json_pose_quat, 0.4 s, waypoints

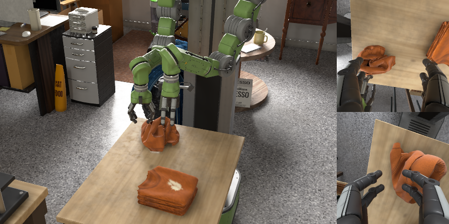R 381 -192 80, 0 0 -100, -31 95 0, 43, tips 18 -31 146, 18 29 146, -18 29 146, -18 -28 146. L 467 -28 191, 0 0 -100, 98 18 0, 126, tips 18 74 147, 18 -74 147, -18 -74 147, -18 74 147. Base. Camera 1812 428 1024, -82 -28 -50, -33 94 1
{"right": {"position": [0.381, -0.192, 0.080], "rotation": [0.000, 0.159, -0.987, -0.002], "gripper": 0.043, "thumb": [0.018, -0.031, 0.146], "index": [0.018, 0.029, 0.146], "middle": [-0.018, 0.029, 0.146], "ring": [-0.018, -0.028, 0.146]}, "left": {"position": [0.467, -0.028, 0.191], "rotation": [0.002, 0.642, 0.767, 0.000], "gripper": 0.126, "thumb": [0.018, 0.074, 0.147], "index": [0.018, -0.074, 0.147], "middle": [-0.018, -0.074, 0.147], "ring": [-0.018, 0.074, 0.147]}, "base": [0.000, 0.000, 0.000]}

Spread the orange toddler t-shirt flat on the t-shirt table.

{"right": {"position": [0.379, -0.197, 0.053], "gripper": 0.028, "thumb": [0.018, -0.022, 0.144], "index": [0.018, 0.017, 0.144], "middle": [-0.018, 0.017, 0.144], "ring": [-0.018, -0.018, 0.143]}}
